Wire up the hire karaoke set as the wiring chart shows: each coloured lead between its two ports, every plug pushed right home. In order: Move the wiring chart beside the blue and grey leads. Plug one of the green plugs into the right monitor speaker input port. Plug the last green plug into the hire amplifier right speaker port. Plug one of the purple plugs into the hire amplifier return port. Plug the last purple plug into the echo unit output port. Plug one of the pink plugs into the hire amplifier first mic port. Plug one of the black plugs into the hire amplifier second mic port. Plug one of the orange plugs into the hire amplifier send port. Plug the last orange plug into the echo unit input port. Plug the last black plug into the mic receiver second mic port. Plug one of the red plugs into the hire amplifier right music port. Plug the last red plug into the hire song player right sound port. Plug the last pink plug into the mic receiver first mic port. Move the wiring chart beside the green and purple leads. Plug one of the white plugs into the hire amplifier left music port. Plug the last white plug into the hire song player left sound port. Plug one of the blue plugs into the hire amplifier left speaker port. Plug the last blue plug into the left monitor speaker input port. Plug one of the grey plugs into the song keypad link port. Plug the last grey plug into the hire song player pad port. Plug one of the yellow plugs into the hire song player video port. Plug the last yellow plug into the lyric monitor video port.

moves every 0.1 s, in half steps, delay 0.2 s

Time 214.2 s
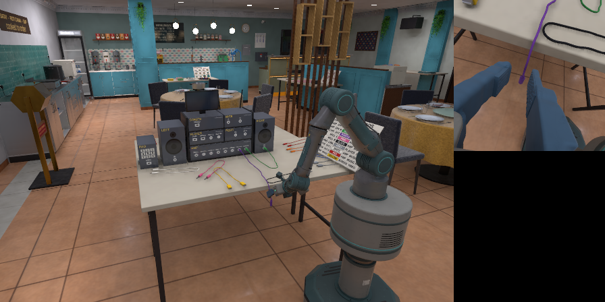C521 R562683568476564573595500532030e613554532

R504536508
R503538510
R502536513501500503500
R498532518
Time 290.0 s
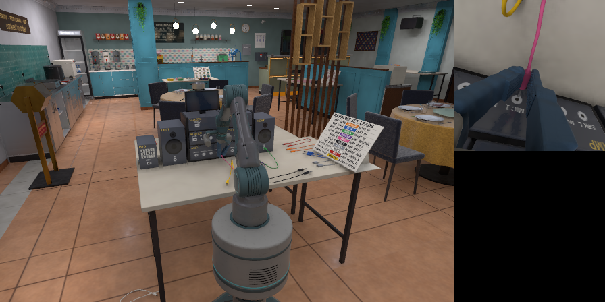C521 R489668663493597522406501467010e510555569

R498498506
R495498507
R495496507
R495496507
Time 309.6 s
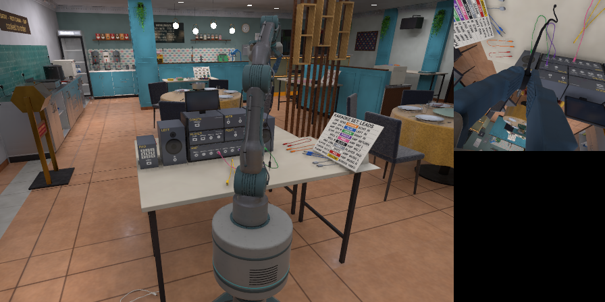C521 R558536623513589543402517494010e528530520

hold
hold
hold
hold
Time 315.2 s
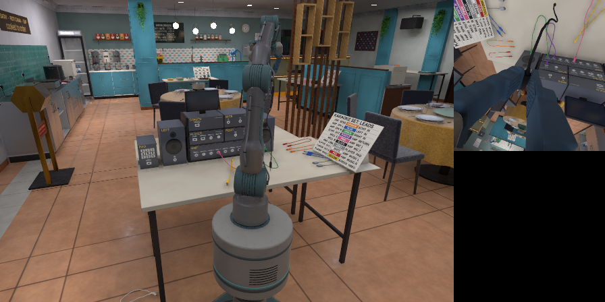C521 R558536623513589543402517494010e528530520

hold
hold
hold
hold
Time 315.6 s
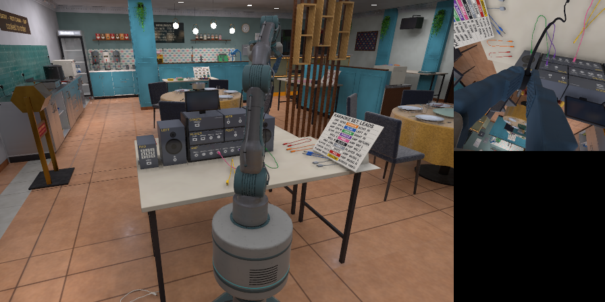C521 R558536623513589543402517494010e528530520

hold
hold
hold
hold
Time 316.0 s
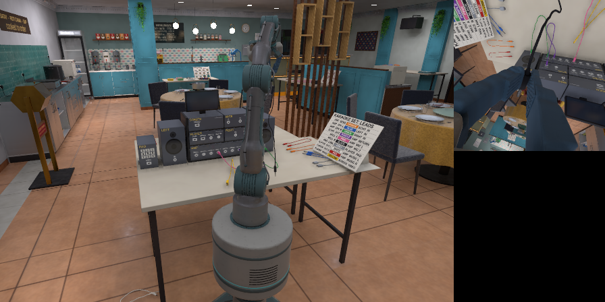C521 R558536623513589543402517494010e528530520

hold
hold
hold
hold
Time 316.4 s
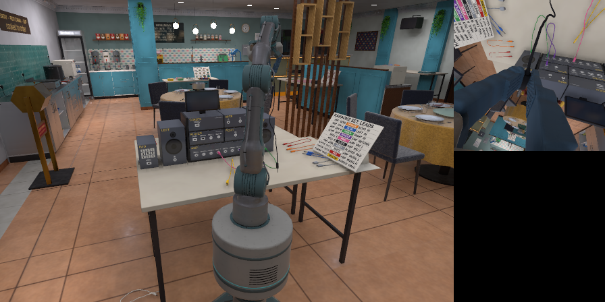C521 R558536623513589543402517494010e528530520

hold
hold
hold
hold
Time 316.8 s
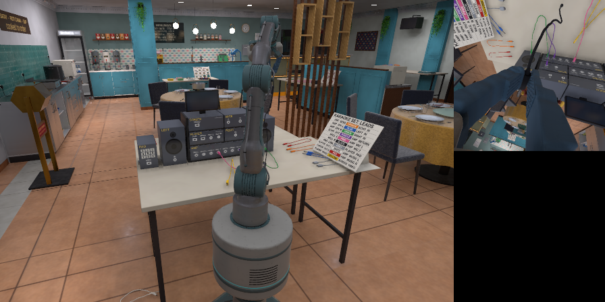C521 R558536623513589543402517494010e528530520

hold
hold
hold
hold
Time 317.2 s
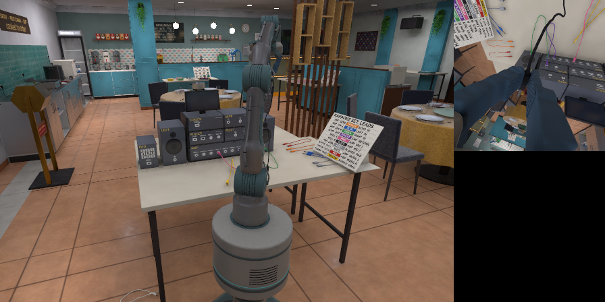C521 R558536623513589543402517494010e528530520

hold
hold
hold
hold
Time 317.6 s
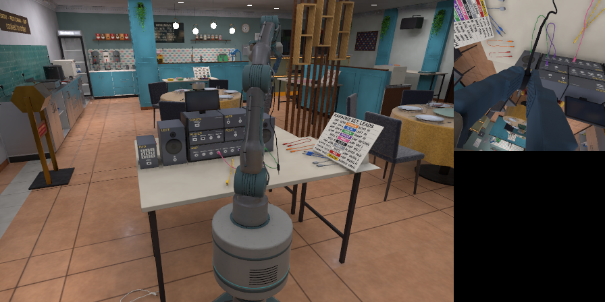C521 R558536623513589543402517494010e528530520

hold
hold
hold
hold
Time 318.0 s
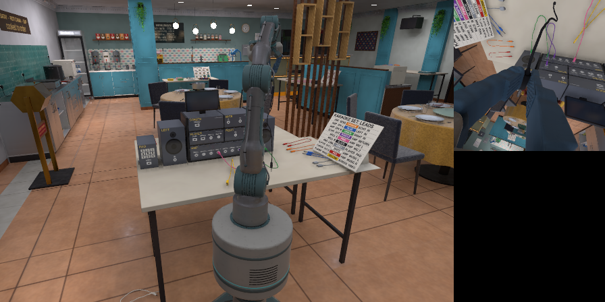C521 R558536623513589543402517494010e528530520

hold
hold
hold
hold
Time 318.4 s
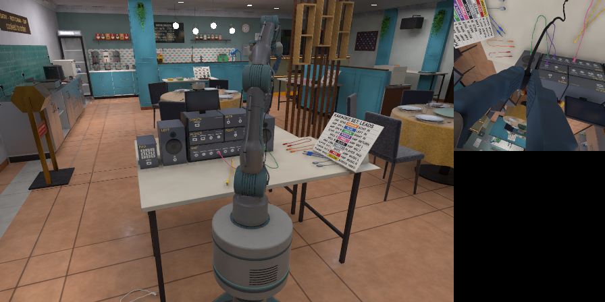C521 R558536623513589543402517494010e528530520

hold
hold
hold
hold
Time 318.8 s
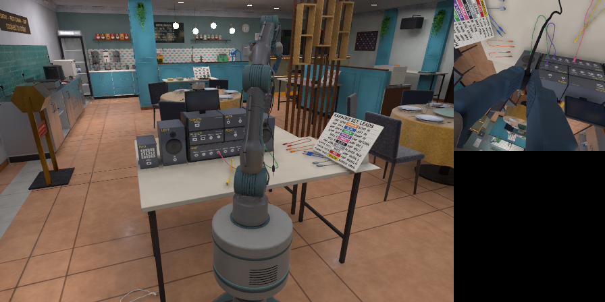C521 R558536623513589543402517494010e528530520

hold
hold
hold
hold
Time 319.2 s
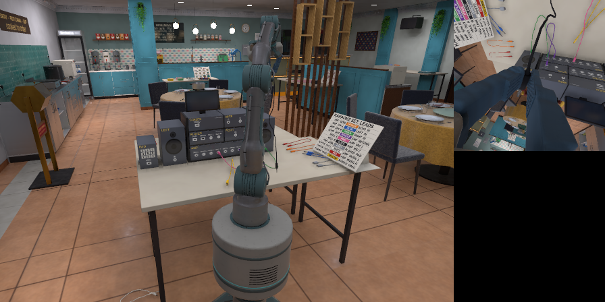C521 R558536623513589543402517494010e528530520

hold
hold
hold
hold
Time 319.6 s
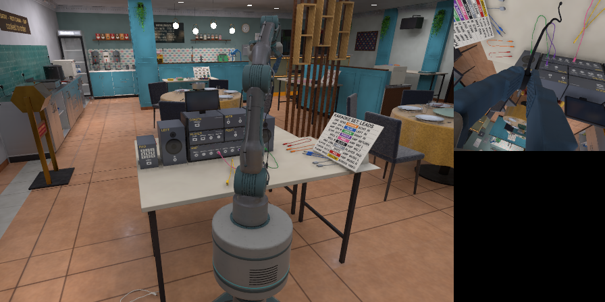C521 R558536623513589543402517494010e528530520

hold
hold
hold
hold
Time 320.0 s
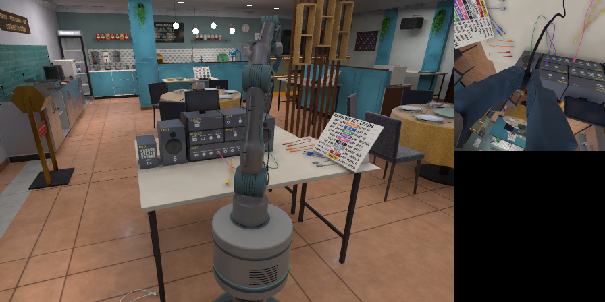C521 R558536623513589543402517494010e528530520

hold
hold
hold
hold
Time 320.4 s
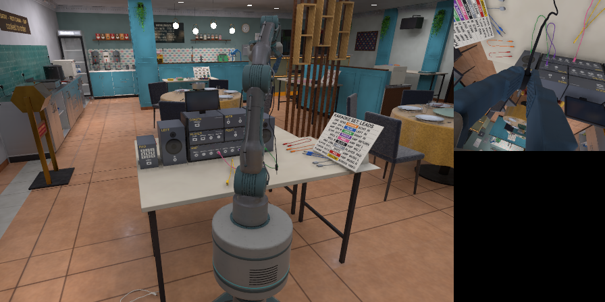C521 R558536623513589543402517494010e528530520

hold
hold
hold
hold
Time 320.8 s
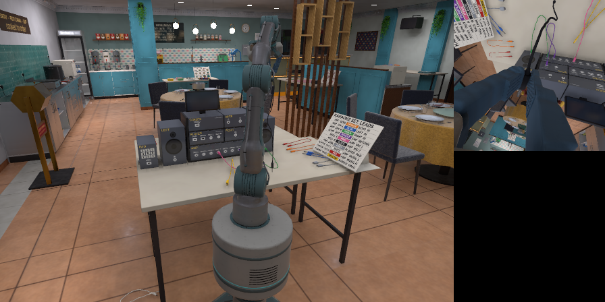C521 R558536623513589543402517494010e528530520

hold
hold
hold
hold
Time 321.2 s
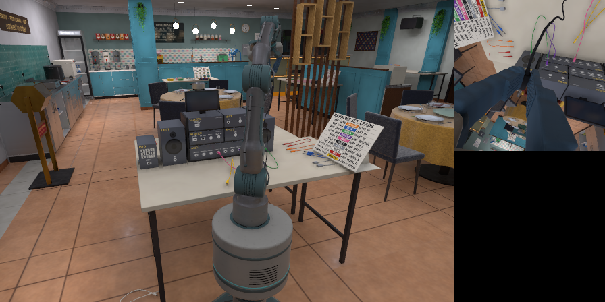C521 R558536623513589543402517494010e528530520

hold
hold
hold
hold
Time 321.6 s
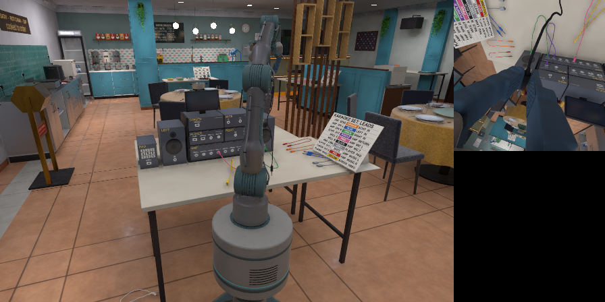C521 R558536623513589543402517494010e528530520

hold
hold
hold
hold
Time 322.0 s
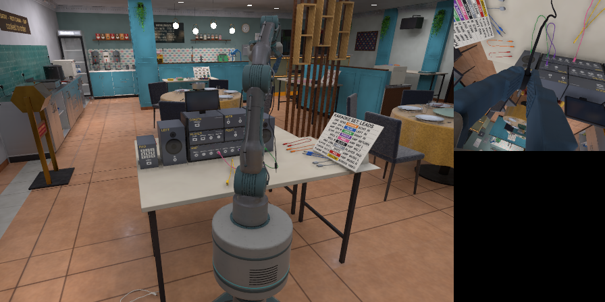C521 R558536623513589543402517494010e528530520

hold
hold
hold
hold
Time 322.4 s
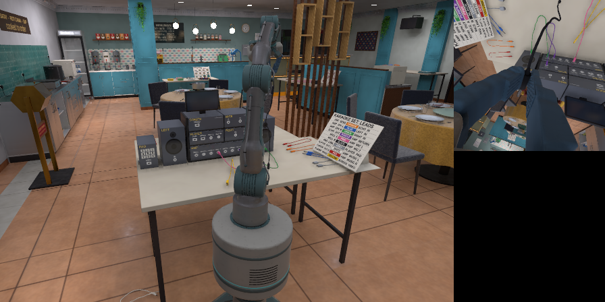C521 R558536623513589543402517494010e528530520

hold
hold
hold
hold
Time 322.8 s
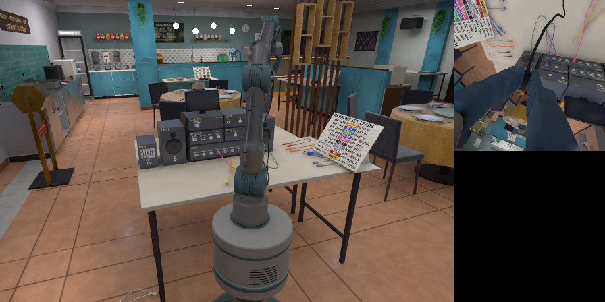C521 R558536623513589543402517494010e528530520

hold
hold
hold
hold
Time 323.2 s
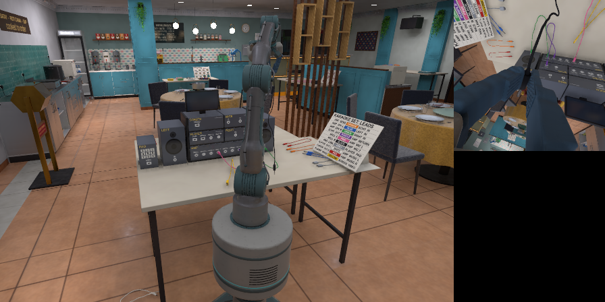C521 R558536623513589543402517494010e528530520

hold
hold
hold
hold
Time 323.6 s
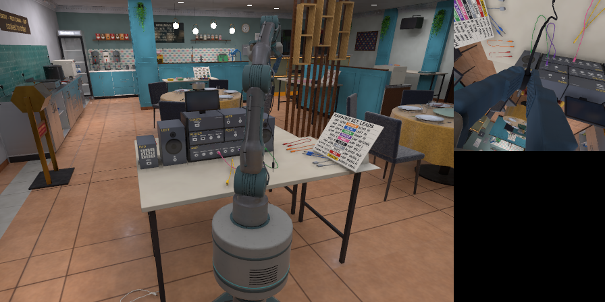C521 R558536623513589543402517494010e528530520

hold
hold
hold
hold
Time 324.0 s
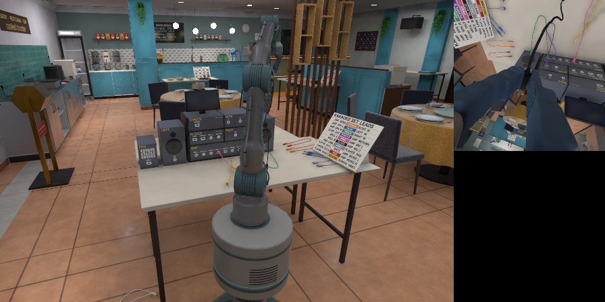C521 R558536623513589543402517494010e528530520

hold
hold
hold
hold
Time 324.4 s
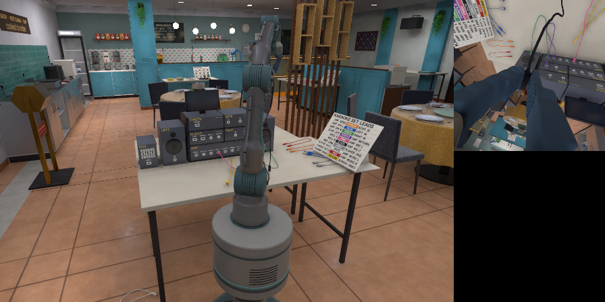C521 R558536623513589543402517494010e528530520

R499498494
R495498483500498500500
R490498466498496502500
R486496446498496502500
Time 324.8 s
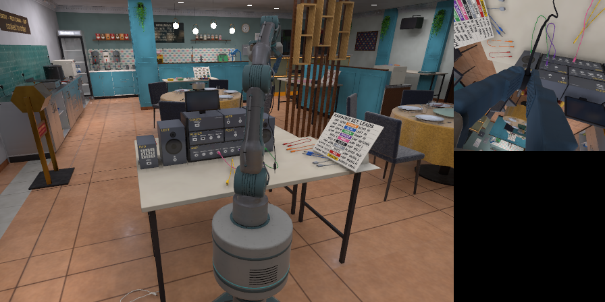C521 R558536623513589543402517494010e528530520

R484496436495496503500
R483496433495494503500
R485500436495494503500
R485502437493494503500
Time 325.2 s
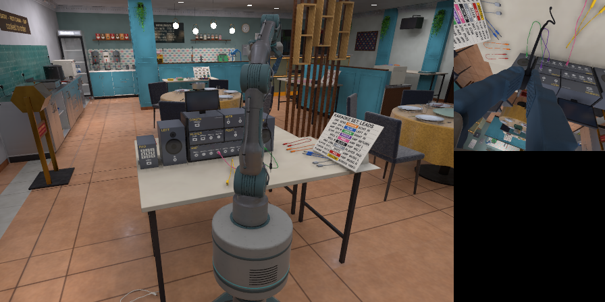C521 R555536612510590542402516491010e526529511

R485506435493492503500
R488512436491492504500
R490518438490492506500
R496526441490492506500
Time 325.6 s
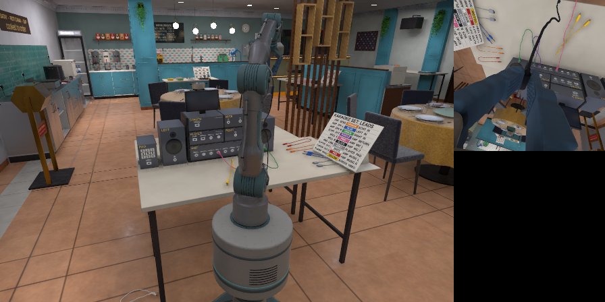C521 R552537599506592539402513485010e522529501

R497534446490492506500
R498540454493492504500
R496546468493492504500
R497554482495494505500
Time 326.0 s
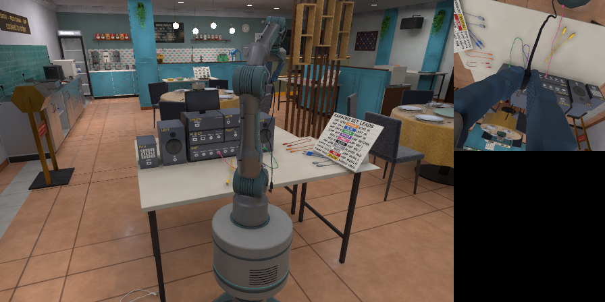C521 R551544588500594533403508478010e519529492

R496560493494494505500
R497562497495494503500
R496562499497494503500
R496560499497494503500
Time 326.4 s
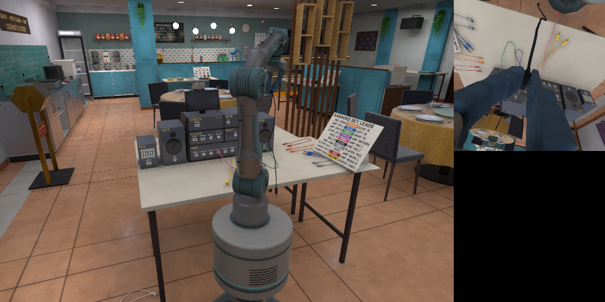C521 R550556585495595529404504473010e516530488

R496556501497496503500
R489554509497496503500
R482554517
R479550527
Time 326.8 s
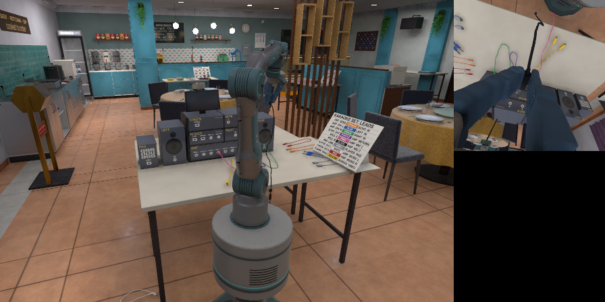C521 R549569586492596527405501470010e515530486

R477546530500498500500
R476544534
R477542537500498500500
R475544536500498500500
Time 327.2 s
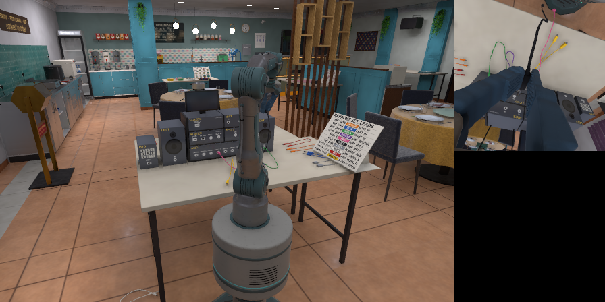C521 R545580592491596526405500468010e517530488

R476546534
R477544536500498500500
R478544539
R480546539
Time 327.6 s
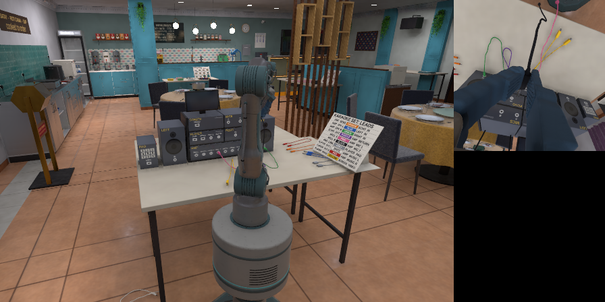C521 R540590600491596525406500467010e520529492

R481546536502498501500
R480546533
R479546535
R478544537
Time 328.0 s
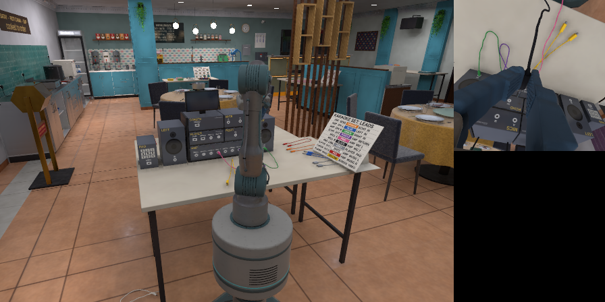C521 R536600609491597524406500466010e522529500

R477542539
R476542536
R477544532
R477544532
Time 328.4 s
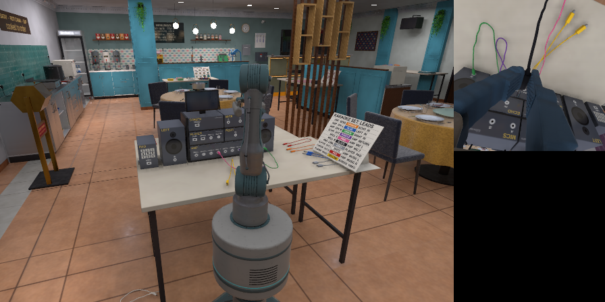C521 R531610617491597524406500466010e524529508

R477544534
R474544535
R476542536
R475540538
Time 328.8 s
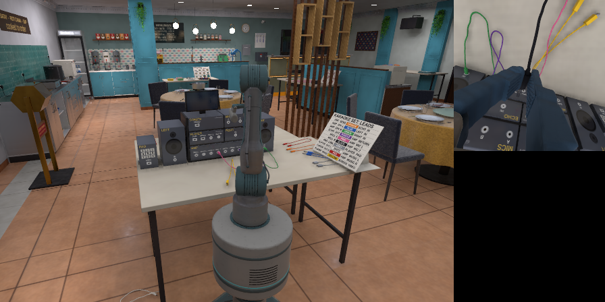C521 R526620625491597524406500466010e524530517

R475542540
R477544538
R480544537
R480544537
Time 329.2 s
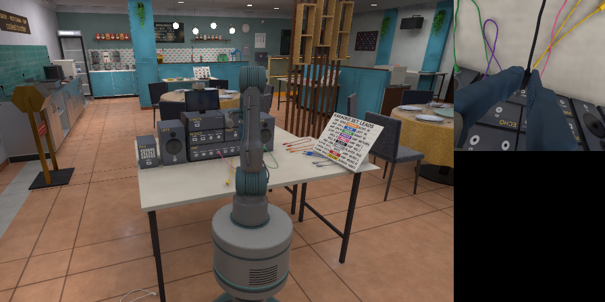C521 R521630633491597524406500466010e524532528

R476544536
R474544535
R477544534
R476548531
